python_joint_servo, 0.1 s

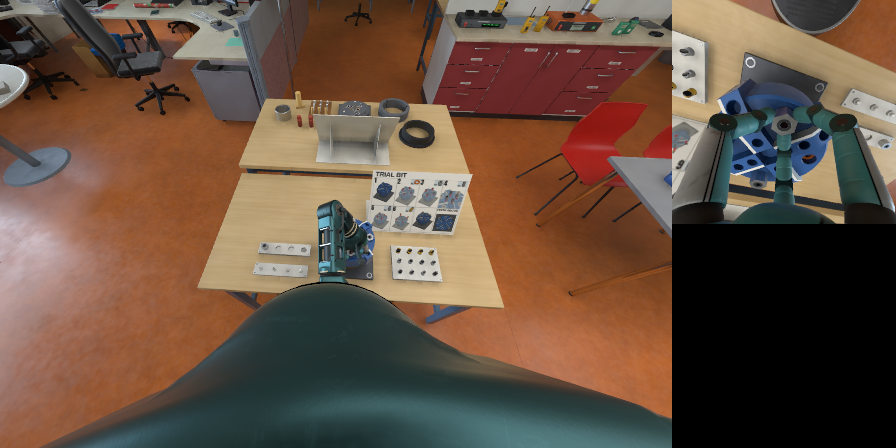R joints 4 16 88 -42 -111 -87, 444 -95 197, 0 0 -100, 34 94 0, 25, tips 0 -21 152, 19 11 152, -17 10 152. Torso joints 843. Camera 99 -7 963, 52 -5 -85, -9 -100 0
arm.servo_j([0.069, 0.275, 1.540, -0.727, -1.936, -1.519])
arm.gripper.move(0.025)
arm.move_thumb(0.000, -0.021, 0.152)
arm.move_index(0.019, 0.011, 0.152)
arm.move_middle(-0.017, 0.010, 0.152)
torso.move(0.843)

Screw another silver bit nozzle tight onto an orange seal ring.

arm.servo_j([0.064, 0.262, 1.580, -0.734, -1.916, -1.586])
arm.move_thumb(0.000, -0.022, 0.152)
arm.move_index(0.020, 0.011, 0.152)
arm.move_middle(-0.018, 0.010, 0.152)
